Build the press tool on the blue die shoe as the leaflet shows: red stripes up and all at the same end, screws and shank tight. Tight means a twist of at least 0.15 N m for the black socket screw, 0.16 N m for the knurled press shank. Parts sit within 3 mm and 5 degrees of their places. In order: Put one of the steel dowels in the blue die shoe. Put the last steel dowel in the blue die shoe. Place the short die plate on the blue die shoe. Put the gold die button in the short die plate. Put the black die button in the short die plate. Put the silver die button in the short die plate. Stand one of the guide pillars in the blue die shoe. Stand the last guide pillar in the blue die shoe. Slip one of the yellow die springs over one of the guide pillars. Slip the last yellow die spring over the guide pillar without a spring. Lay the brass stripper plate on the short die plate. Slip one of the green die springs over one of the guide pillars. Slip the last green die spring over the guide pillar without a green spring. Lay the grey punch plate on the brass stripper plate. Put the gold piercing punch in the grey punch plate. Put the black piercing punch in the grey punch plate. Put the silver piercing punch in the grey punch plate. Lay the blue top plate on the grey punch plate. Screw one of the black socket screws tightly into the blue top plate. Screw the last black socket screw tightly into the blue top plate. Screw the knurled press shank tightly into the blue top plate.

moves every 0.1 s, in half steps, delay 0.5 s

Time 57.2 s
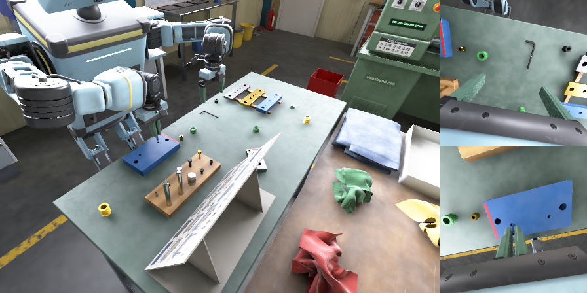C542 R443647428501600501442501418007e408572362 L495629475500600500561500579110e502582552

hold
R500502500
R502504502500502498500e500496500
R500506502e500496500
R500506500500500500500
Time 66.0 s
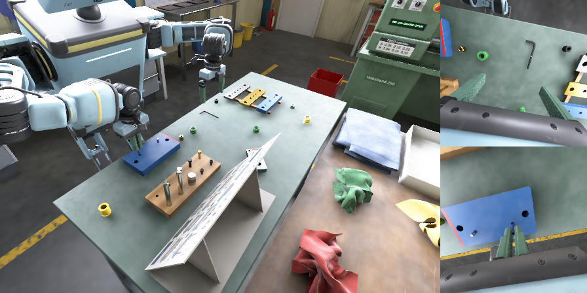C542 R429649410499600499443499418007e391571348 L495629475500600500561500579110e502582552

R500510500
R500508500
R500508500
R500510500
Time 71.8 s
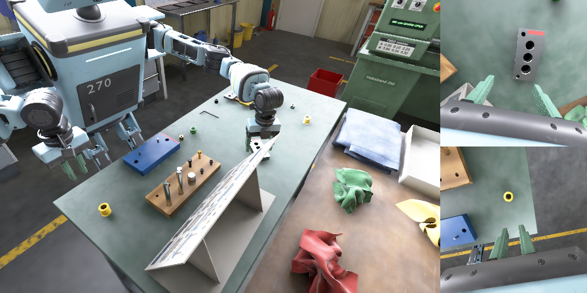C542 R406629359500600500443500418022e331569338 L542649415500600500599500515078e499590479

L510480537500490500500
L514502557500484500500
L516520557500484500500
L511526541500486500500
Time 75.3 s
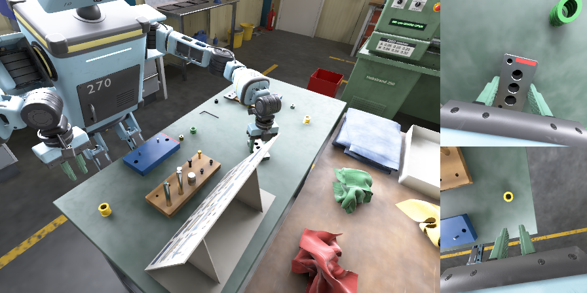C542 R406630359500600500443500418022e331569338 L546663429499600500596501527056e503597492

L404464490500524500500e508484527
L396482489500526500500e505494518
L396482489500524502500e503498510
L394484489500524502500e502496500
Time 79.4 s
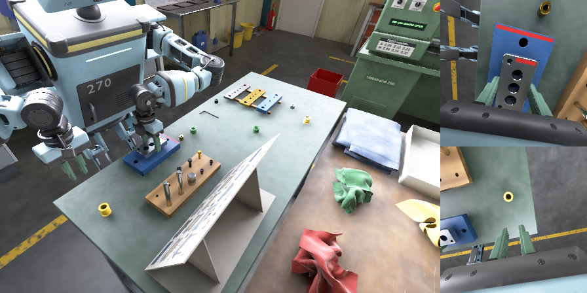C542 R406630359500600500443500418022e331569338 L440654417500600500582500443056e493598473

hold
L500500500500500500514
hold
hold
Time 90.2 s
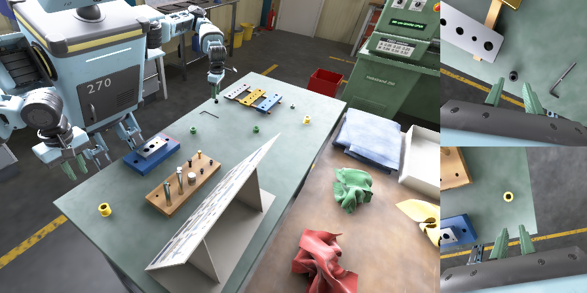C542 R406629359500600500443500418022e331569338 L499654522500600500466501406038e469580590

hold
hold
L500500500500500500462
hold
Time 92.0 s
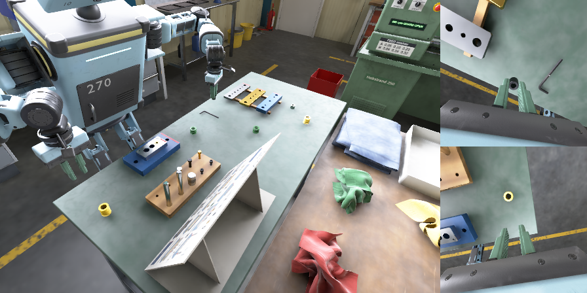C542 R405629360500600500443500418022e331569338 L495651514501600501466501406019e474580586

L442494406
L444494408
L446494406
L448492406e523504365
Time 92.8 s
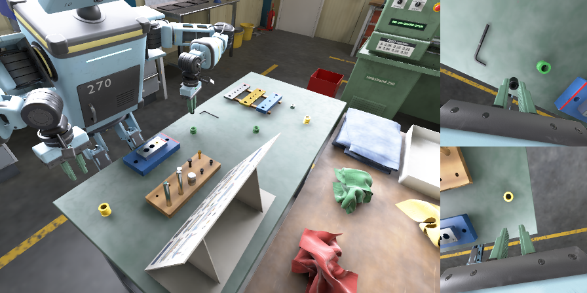C542 R406629359500600500443500418022e331569338 L471647473501600501466501406019e506587541

L446492408
L446492408
L448494410
L453496419
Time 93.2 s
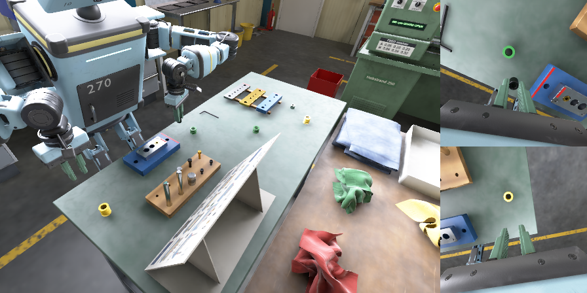C542 R406630359500600500443500418022e331569338 L460646452500600501466501406019e508588511

L466504440
L480512463e478500464
L491518481
L496518494
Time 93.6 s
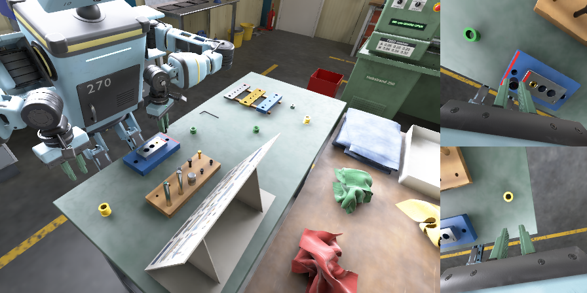C542 R406630359500600500443500418022e331569338 L446644429500600501466501406019e500589481

L500512500
hold
hold
hold
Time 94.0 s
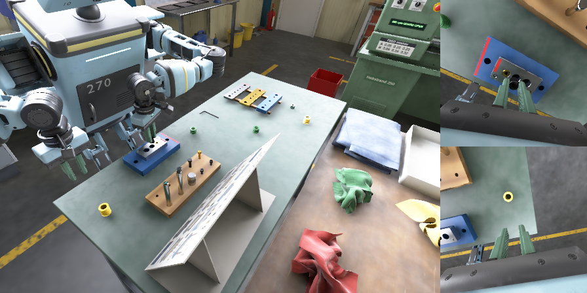C542 R406630359500600500443500418022e331569338 L440645418500600501466501406019e495589472

hold
hold
L500502502
L500504502
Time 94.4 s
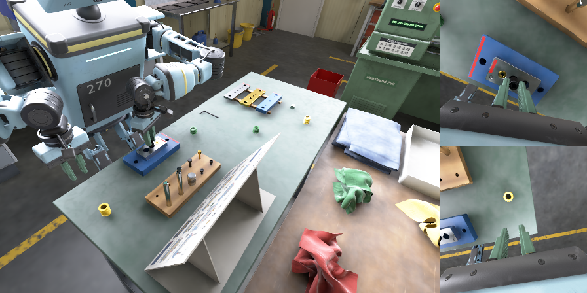C542 R406629359500600500443500418022e331569338 L440647417500600501466501406019e494590472

L502508500
L502510500
L500510500
L500510500
L500510500
L500510500
L500508500
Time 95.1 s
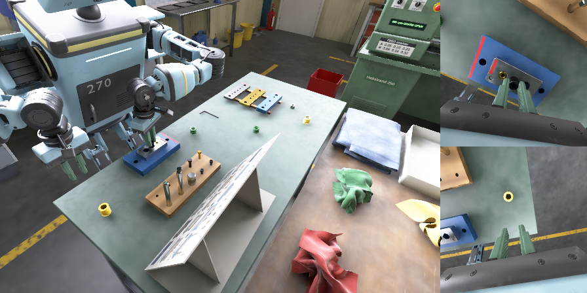C542 R406630359500600500443500418022e331569338 L440649418500600501466501406019e494591472

hold
hold
hold
L500500500500498500515
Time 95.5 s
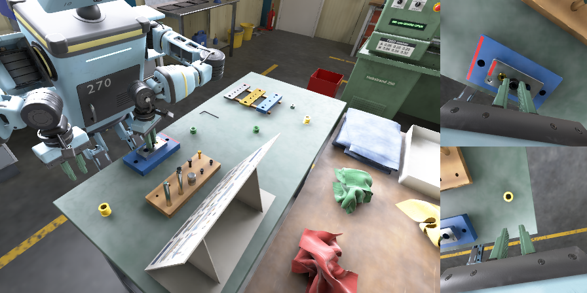C542 R406630359500600500443500418022e331569338 L440651418500600501466501406019e494592472

hold
hold
hold
L502488504
L505466508
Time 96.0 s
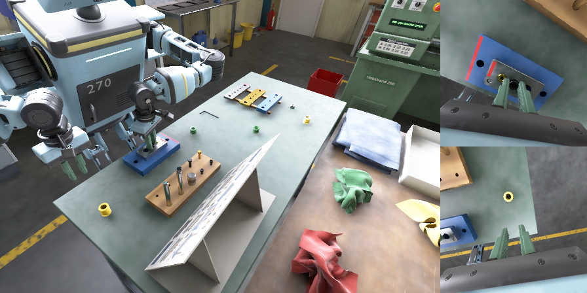C542 R406629359500600500443500418022e331569338 L440652418500600501466501406019e494592472

L519454523
L539456549
L554462568
L559468576
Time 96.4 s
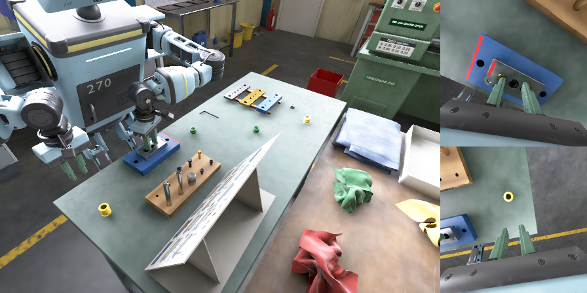C542 R406629359500600500443500418022e331569338 L440652418500600501467501406034e494592472

L557472574
L556472570e530476592
L548476561
L537482549
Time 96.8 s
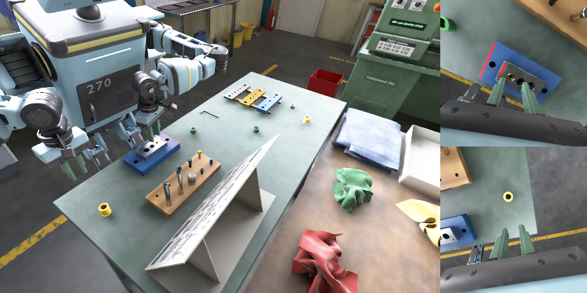C542 R406630359500600500443501418022e331569338 L446642425500600500467500406034e501587483

L524488530
L511494513
L502500502
hold
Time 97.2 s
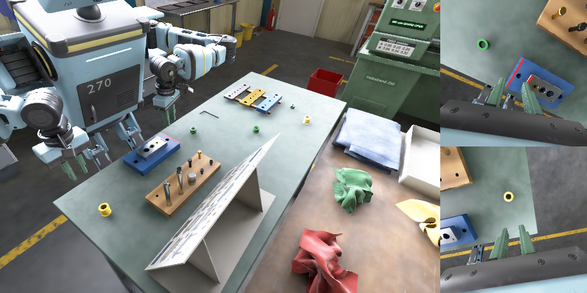C542 R406629359500600500443500418022e331569338 L458636441500600500467500406034e508583503

hold
B500502498
B501507490
B503514480
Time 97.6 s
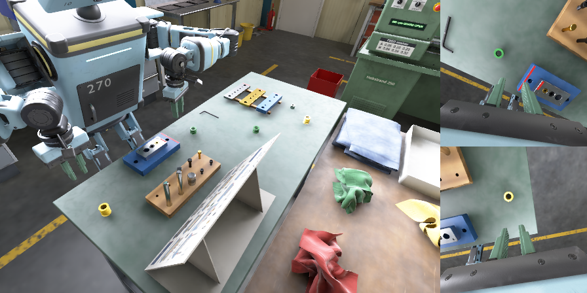C542 R406629359500600500443500418022e331569338 L462634447500600500467500406034e508582508

B505521470
B506527462
B506531457
B507532455
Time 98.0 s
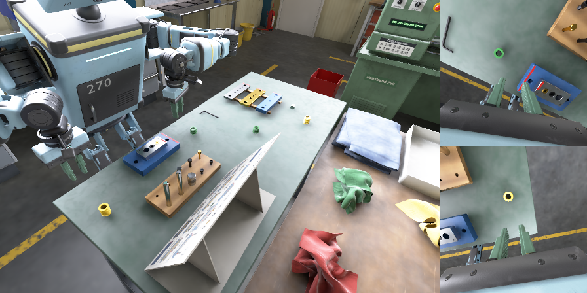C542 R405630359500600500443500418022e331569338 L462634446500600501467501406034e509582508

B507532455
B506530458
B505525463
B505520471
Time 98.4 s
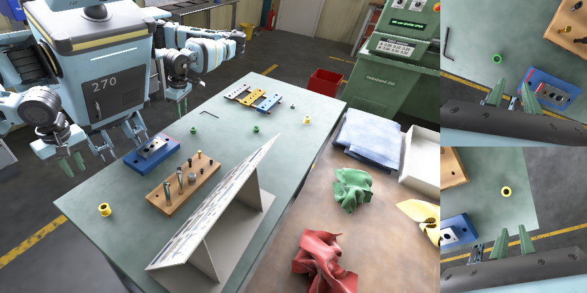C542 R402630363500600500436500423022e326569348 L466634445500600501459501409034e517582502

B503513480
B501506491
hold
hold
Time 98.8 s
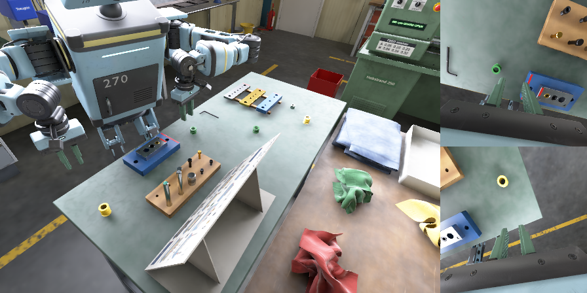C542 R398629370500600500426500432022e321569365 L473634442500600501447501415034e531582492

hold
hold
hold
hold
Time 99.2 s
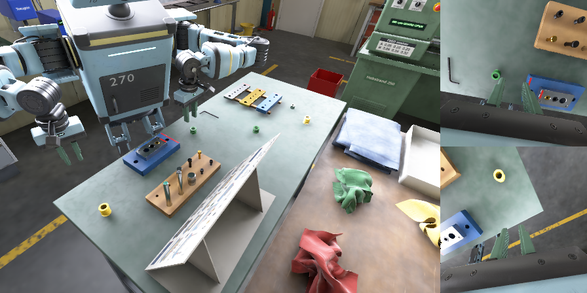C542 R397629373500600500422500437022e319569373 L475634440500600501442501419034e537582486

hold
R497480492 L508480505500500500506
R493464482 L519462513500498500500
R485476459 L548474529500494500500
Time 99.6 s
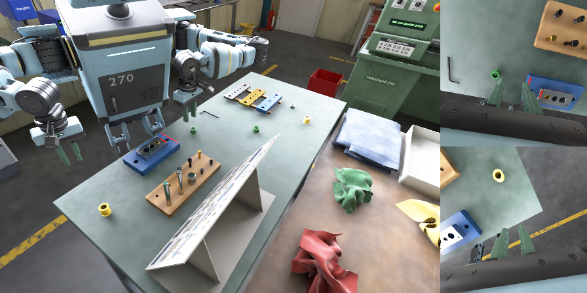C542 R396630372500600500422500437022e319569373 L475634440500600501442501418034e536582487

R480500439 L575498545500490500500
R483520451 L589512554500490500500
R492528473 L590516556500490500500
R497522490 L589516556500490500500
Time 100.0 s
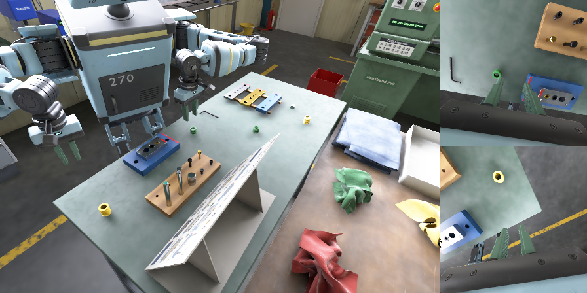C542 R395626371500600500422500437022e318568373 L477630442501600500443501418040e537580489

L587516554500488500500e501498612
L587516554500488498500
L589514554500490498500
L589514554500490500500
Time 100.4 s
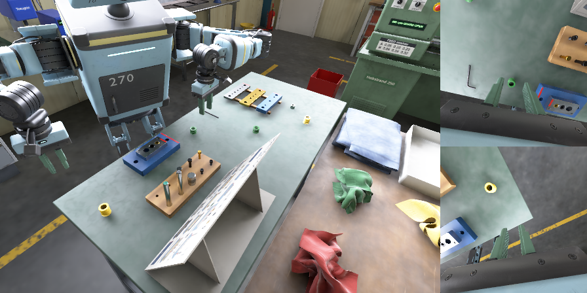C542 R392628361500600501422501437022e316570374 L492630451500600500448500415040e542581506

L589514554500490500500
L589516556502488500500
L590516556502488498500
L589516556500490498500
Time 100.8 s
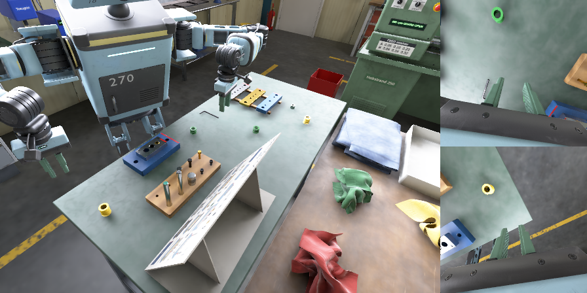C542 R392629360500600500422500437022e316571374 L511634463500600500455500411040e542582531

L589516556500490500500
L589516556500490500500
L589516556500488498500
L589516556500488498500
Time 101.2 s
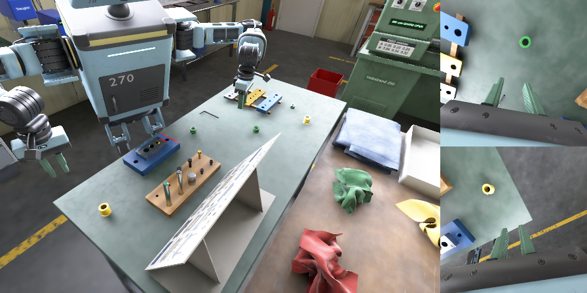C542 R392629360500600500422500437022e316571374 L531637475500600501463500407040e537582550

L589514554500490500500
L589514554500490500500
L589516552500490498500
L587516552500490498500
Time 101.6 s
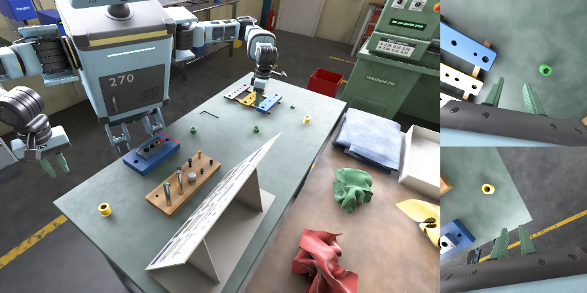C542 R392629360500600500422500437022e316571374 L550641487500600500470500405040e532581561

L587516554500488498500
L587516554500488498500
L585516552500490500500
L573518545500492500500
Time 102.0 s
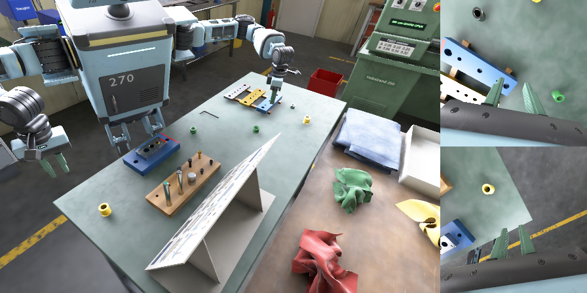C542 R392629360500600500422500437022e316571374 L570644499499600500478500402040e530581565

L558520536500492498500
L535526520
L515528509
L504518502
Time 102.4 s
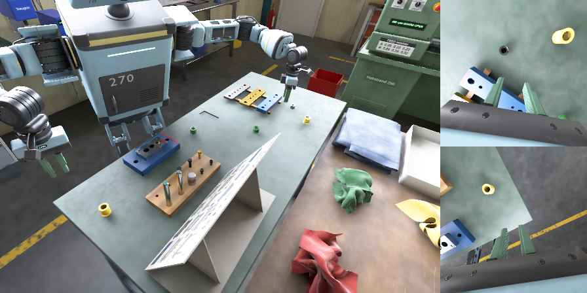C542 R392629360500600500422500437022e316571374 L589648511500600500486500401040e531581562

L502506500
hold
hold
L502506494
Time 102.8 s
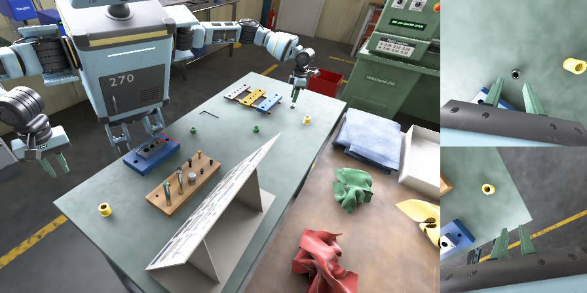C542 R392629360500600500422500437022e316571374 L599653518500600500491500400040e534584557

L507514490502500500500
L507522490
L506524494
L504522498
L500518500
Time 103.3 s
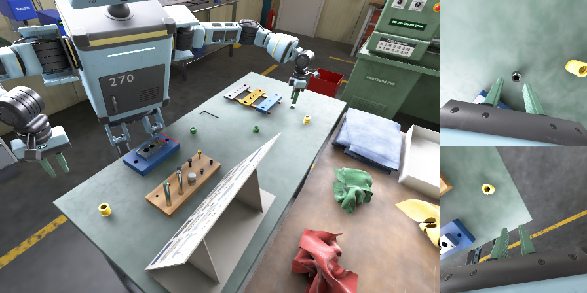C542 R392629360500600500422500437022e316571374 L600654518500600500490500400040e534584557

L500510500
hold
hold
hold
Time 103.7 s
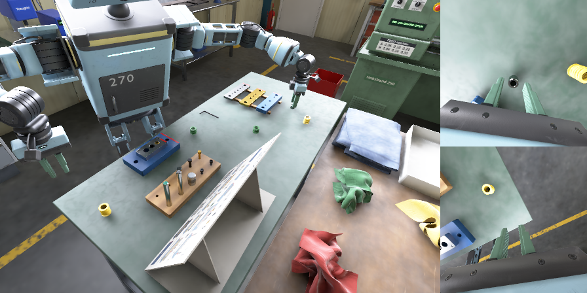C542 R392629360500600500422500437022e316571374 L601659517500600501490501400040e536586553

L500500500500500500460
hold
hold
hold
hold
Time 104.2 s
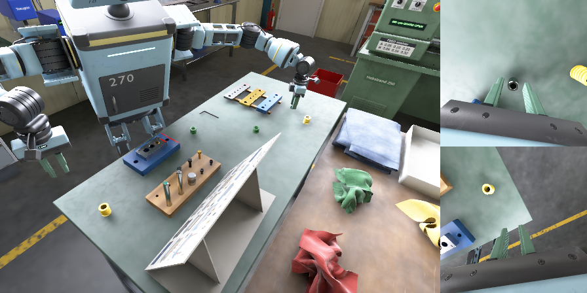C542 R392629360500600500422500437022e316571374 L601661517500600501490501400040e536587553

hold
L496472498
L490446493
L467432482
